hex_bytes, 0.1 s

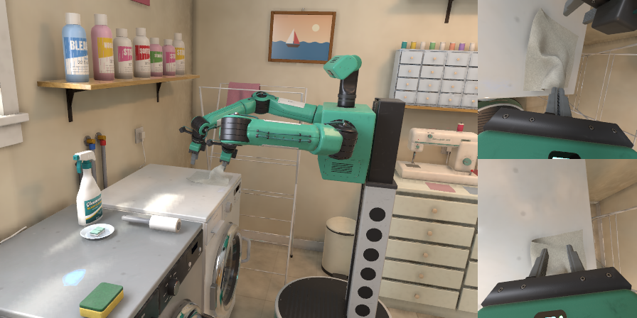R -206 498 1735, -18 92 36, 20 -32 93, 38. L -49 492 1671, -14 78 61, 19 -59 79, 2. Camera 603, 1 27 96, 100 -4 0

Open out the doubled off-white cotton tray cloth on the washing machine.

7A48B486E8D67CC8307257FF804803800800800FC3
